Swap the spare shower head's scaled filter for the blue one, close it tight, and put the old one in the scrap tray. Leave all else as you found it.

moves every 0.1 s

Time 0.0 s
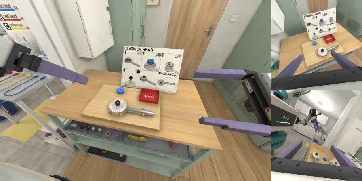C540 R543540299403507523519466592128e612588230 L449540321534573559589497454128e370540270

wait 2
L500501501
L500502502499501500500
L500503502498501499500
L500503503498502499500
L500504505497502499500e501509505
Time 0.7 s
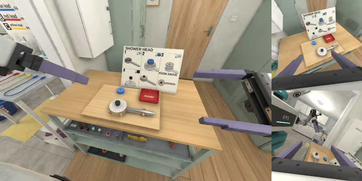C540 R543540299403507523519466592128e612588230 L449541322536574557588495452128e370541270

L500506506496503499500e504509508
L501507507496504499500e504510508
L503509507496504498500e504510506
L505510507496505498500e505512508
L506511508495506499500e507512512
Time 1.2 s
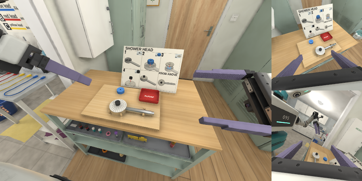C540 R543540299403507523519466592128e612588230 L450546325542577548583488446128e372547275

L508512509495507500500e508511514
L510513509495509500500e509512515
L512514509495510500500e511510516
L515515509495510501500e511508517
L518516508496511502500e513507519
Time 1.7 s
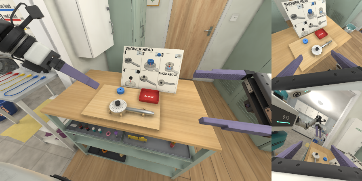C540 R543540299403507523519466592128e612588230 L455553330548581533574482436128e378552283

L520516507496512502500e516506521
L521517507496513503500e515503520
L521517506497513504500e516500520
L521517505497513506500e517497521
L521517504498514507500e518494521
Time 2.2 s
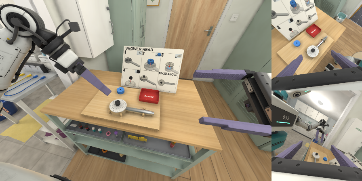C540 R543540299403507523519466592128e612588230 L467562334548586515558481421128e388553296

L520516504499514507500e517492519
L517515503499513508500e517490518
L515515503499512509500e517489517
L512514504500512510500e517486516
L509513505501511510500e516484514
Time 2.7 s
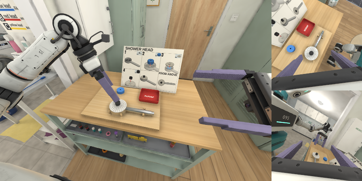C540 R543540299403507523519466592128e612588230 L477572336533594500536487408128e398547306

L507512505501510510500e515485512
L504510505501509510500e515484511
L502508506502508510500e513484509
L500507507502507510500e512483508
L498506507502506509500e510485506
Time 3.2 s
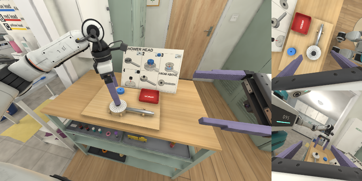C540 R543541299403507523519466592128e612589230 L479577339516599498523494403128e406538312

Re500499499 L497504506502505508500e509487504
L497503505501504507500e507487503
L497503505501503505500e505491502
L497501505501502504500e505494502
L497500503501501503500e503494501
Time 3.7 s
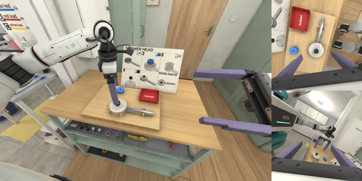C540 R543540299403507523519466592128e612588230 L477579342502600499515499401128e410532314

hold
hold
L500500500
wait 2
L500511500500500500460
L500522500500500500460
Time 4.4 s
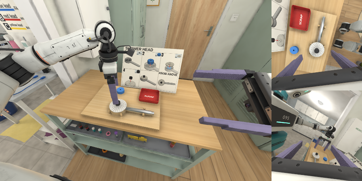C540 R543540299403507523519466592128e612588230 L477580343500600500514500401128e410532314

L500528501500500501460
L500528501
L500527500500500500460
L499525500500500499460
L500518500500500499460
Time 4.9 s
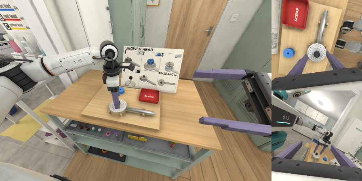C540 R543540299403507523519466592128e612588230 L477596343500600500514500401071e409538313

L500511500500500500475
hold
L500501500
L500500500500500500469
hold
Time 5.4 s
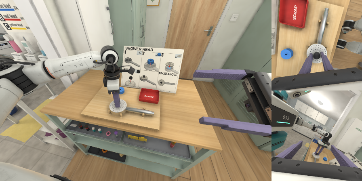C540 R543540299403507523519466592128e612588230 L477598343500600500514500401029e409540313

hold
hold
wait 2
L500500500500492500500
L500500500500482500500
L500500500500468500500
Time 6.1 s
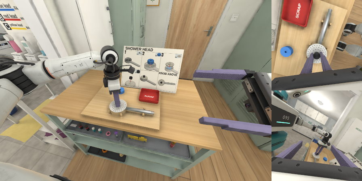C540 R543540299403507523519466592128e612588230 L477598343500600500527500404028e409540313

L500500500500457500500
L500500500500454500500
L500500500500453500500
L500500500500453500500e500498500
L500500500500453500500
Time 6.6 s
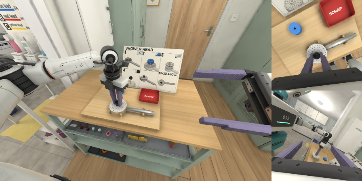C540 R543540299403507523519466592128e612588230 L477599343500600500591500458028e408540313

L500500500500453500500
L500500500500453500500
L500500500500453500500
L500500500500452500500
L500500500500452500500
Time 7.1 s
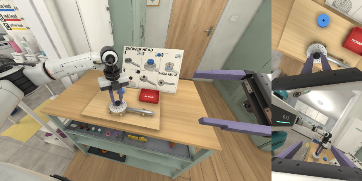C540 R543541299403507523519466592128e612588230 L477599343500600500589500546028e408541313

L500500500500453500500e502498501
L500500500500453500500
L500500500500453500500
L500500500500453500500
L500500500500456500514
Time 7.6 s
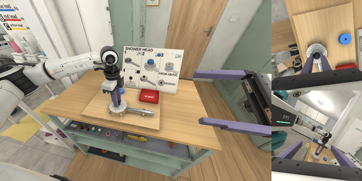C540 R543541299403507523519466592128e612588230 L477599343500600500518500598028e408541313

L500500500500473500511
L501500500500491500500
hold
hold
hold
L500500500500500500500
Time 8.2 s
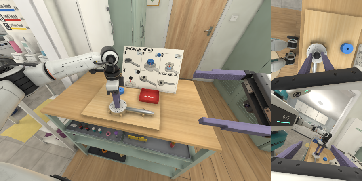C540 R543541299403507523519466592128e612588230 L477599343500600500494500600039e409541313

hold
hold
L500500500500523500500
L500500500500545500500
L500500500500552500500e499495500
L500500500500553500500
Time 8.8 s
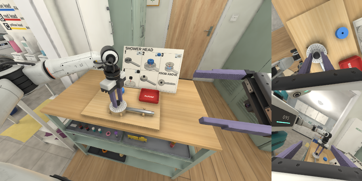C540 R543540299403507523519466592128e612588230 L477598343500600500555500583039e409540313

L499499500500553500500
L499500500500553500500
L500501500500553500500
L500500500500553500500
L500500500500553500500
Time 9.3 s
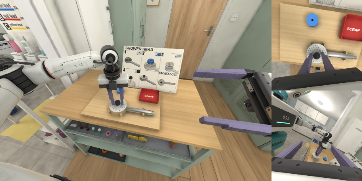C540 R543540299403507523519466592128e612588230 L477598343500600500600500496039e409540313

L500500500500553500500
L500500500500553500500
L500500500500553500500
L500500500500553500500e500497500
L500500500500553500500
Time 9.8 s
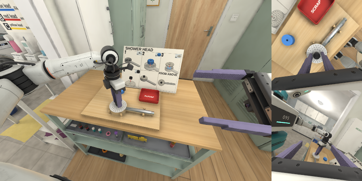C540 R543540299403507523519466592128e612588230 L477599343500600500558500418039e409540313

L500499500500553500500
L500500500500553500500
L500500500500553500500
L500500500500553500500
L500500500500553500500
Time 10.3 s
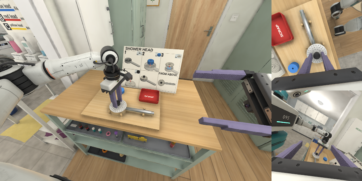C540 R543541299403507523519466592128e612588230 L477599343500600500451500413039e408540313

L500500500499553500500
L500500500499553500500e502497501
L500500500500553500500
L500500500501553500500
L500500500500553500500
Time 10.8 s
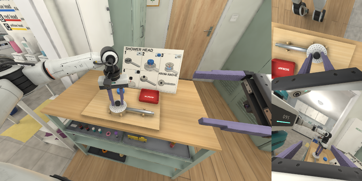C540 R543541299403507523519466592128e612589229 L477599343500600500400500496039e408540313

L500500500500553500500
L500500500500553500500
L500500500500553500500
L500500500500549500500
L500500500500531500500
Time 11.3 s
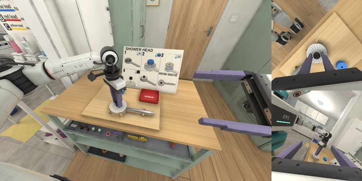C540 R543541299403507523519466592128e612589229 L477599343500600500439500579039e408540313

hold
hold
L500500500500500501476
hold
hold
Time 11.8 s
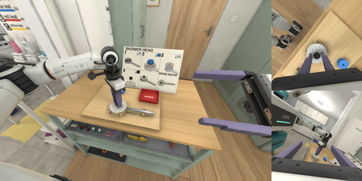C540 R543541299403507523519466592128e612589229 L477599343500600500442500581038e409540313

hold
hold
hold
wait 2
L500500500500477500500e499496500
L500500500500454500500
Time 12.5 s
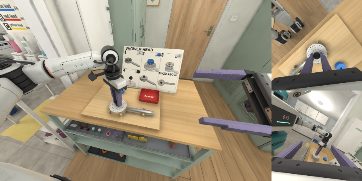C540 R543540299403507523519466592128e612588230 L477598343500600500424500565029e409539313

L500500500501447500500
L500500500501447500500
L500500500500447500500
L500500500500447500500
L500500500500447500500
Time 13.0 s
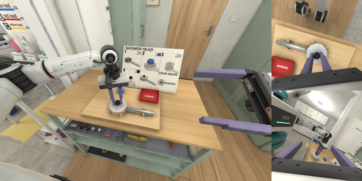C540 R543540299403507523519466592128e612588230 L477598343500600500405500469029e408539313

L500500500500447500500
L500500500500447500500
L500500500500447500500
L500500500500447500500e500498500
L500500500500447501500
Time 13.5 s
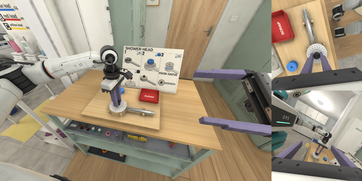C540 R543540299403507523519466592128e612588230 L477598343500600500467500406029e408540313

L500500500500447501500
L500500500500447500500
L500500500500447500500
L501500501500447500500
L501500501500447500500e499496500
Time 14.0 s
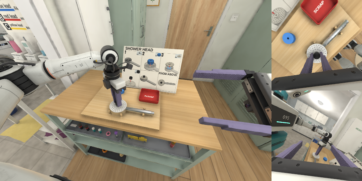C540 R543540299403507523519466592128e612588230 L477598343500600500563500422029e409540313

L500500500500447500500
L500500500500446500500
L500500500500446500500
L500500500500447500500
L500500500500447500500
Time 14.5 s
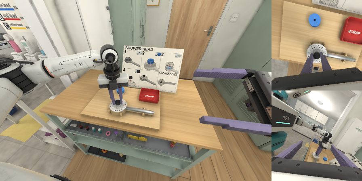C540 R543540299403507523519466592128e612588230 L477597343500600500597500523029e408539313

L500500500500447500500
L500500500500447500500
L500500500500447500500
L500500500500447500500
L500500500500447500500
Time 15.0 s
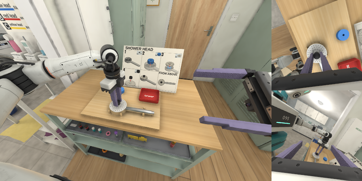C540 R543540299403507523519466592128e612588230 L477597343500600500531500595029e409540313

L500500500500451500514
L500500500500469500510
hold
hold
hold
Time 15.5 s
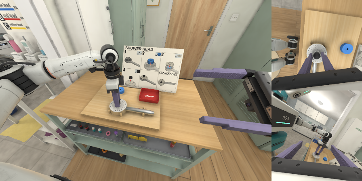C540 R543540299403507523519466592128e612588230 L477597343500600500494500600039e409540313

hold
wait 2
L500500500500522500500e500497500
L500500500500545500500
L500500500500553500500
L500500500500553500500
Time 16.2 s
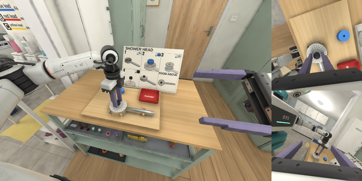C540 R543540299403507523519466592128e612588230 L477598343500600500547500588039e409540313

L500500500500553500500
L500500500500553500500
L500500500500553500500e500498500
L500500500500553500500
L500500500500553500500
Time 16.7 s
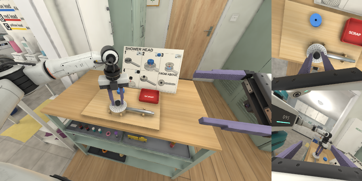C540 R543541299403507523519466592128e612588230 L477598343500600500600500506039e409540313

L500500500500553500500
L500500500500553500500
L500500500500553500500
L500500500500553500500
L500500500500553500500e499495500
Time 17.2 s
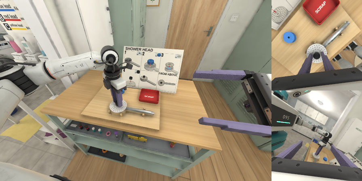C540 R543541299403507523519466592128e612588230 L477598343500600500558500418039e409541313

L500500500500553500500
L500499500500553500500
L500500500499553500500
L499500500499553500500
L500500500500553500500
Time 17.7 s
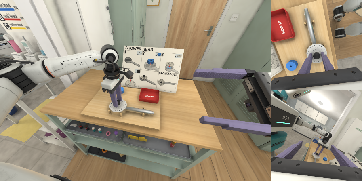C540 R543540299403507523519466592128e612588230 L477598343500600500470500405039e409539313

L500500500500553500500
L500500500500553500500
L500501500500553500500
L500501500500553500500
L500500500500553500500e500497500
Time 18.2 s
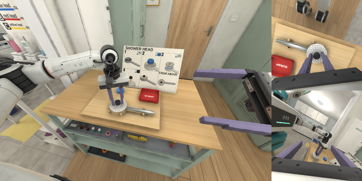C540 R543540299403507523519466592128e612588230 L477598343500600500401500486039e409540313

L500499500500553500500
L500500500500553500500
L500501500500553500500
L500500500500549500500
L500500500500530500500
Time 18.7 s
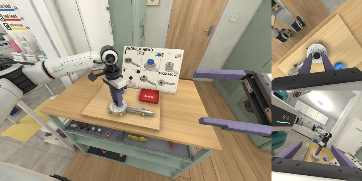C540 R543541299403507523519466592128e612588230 L477598343500600500434500575039e408540313

L500500500500510500500
hold
L500499500501500500476
hold
L500500500
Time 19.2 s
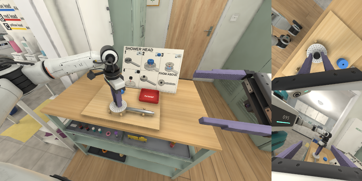C540 R543540299403507523519466592128e612588230 L477598343500600500442500581039e408540313

hold
hold
hold
hold
hold
L500500500499477500500
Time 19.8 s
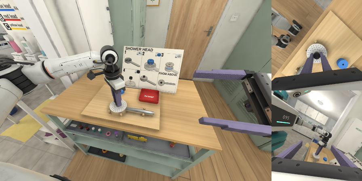C540 R543540299403507523519466592128e612588230 L477598343500600500438500578029e408540313

L500500500499455500500
L500500500500448500500e499496500
L500500500500447500500
L500500500499447500500
L500500500500447500500
